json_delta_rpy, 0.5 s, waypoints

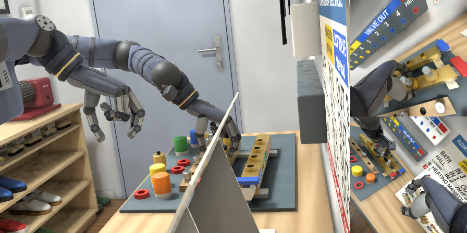R 458 -220 214, 0 1 -100, 98 20 0, 40, tips 15 19 124, 24 74 125, 7 74 125, -10 40 66, -22 39 59. L 628 26 80, 0 -1 -100, -100 0 0, 38, tips 15 -20 124, 24 -74 125, 6 -73 125, -10 -40 65, -22 -40 57. Base. Camera 688 -990 399, -15 97 -21, 98 12 -14

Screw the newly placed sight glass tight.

{"right": {"position": {"x": 0.4, "y": 0.3, "z": -0.5}, "grip": 0.43, "thumb": {"thumb_x": -0.8, "thumb_y": -0.3, "thumb_z": -0.8}, "index": {"index_x": -0.1, "index_y": 0.2, "index_z": -0.1}, "middle": {"middle_x": 0.0, "middle_y": -0.2, "middle_z": -0.4}, "ring": {"ring_x": -0.1, "ring_y": 0.3, "ring_z": 0.0}, "little": {"little_x": 0.3, "little_y": -0.1, "little_z": 0.0}}, "left": {"position": {"x": 0.3, "y": -1.1, "z": -0.5}, "rotation": {"roll": 0.4, "pitch": 0.0, "yaw": 50.1}, "grip": 0.25, "thumb": {"thumb_x": 0.0, "thumb_y": -7.0, "thumb_z": 0.0}, "index": {"index_x": 0.0, "index_y": 5.6, "index_z": 0.0}, "middle": {"middle_x": 0.0, "middle_y": 6.5, "middle_z": 0.0}, "ring": {"ring_x": 0.0, "ring_y": -0.3, "ring_z": 0.9}, "little": {"little_x": 0.9, "little_y": 1.1, "little_z": 3.2}}, "base": {"forward": 0.3, "left": 0.0, "turn_left": 0.0}}
